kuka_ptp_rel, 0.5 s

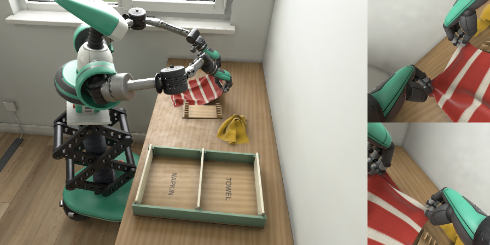R joints 117 27 -114 88 61 -57 78, 659 -72 82, 10 -1 -100, 99 -4 10, 0, tips 17 45 122, 21 59 126, 4 58 126, -12 51 122, -28 53 109. L joints 108 38 -102 82 80 -42 23, 674 104 82, 8 -4 -100, -88 47 -9, 0, tips 16 -47 121, 20 -57 126, 4 -52 124, -13 -50 121, -27 -52 110. Torso joints 179. Base. Camera 96 -1254 975, 22 72 -66, 96 -28 0

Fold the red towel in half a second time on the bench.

R: PTP_REL {A1 0.99, A2 -0.75, A3 0.75, A4 1.40, A5 -1.16, A6 -2.09, A7 2.67}
L: PTP_REL {A1 0.74, A2 2.76, A3 0.80, A4 2.31, A5 0.13, A6 0.08, A7 -0.55}
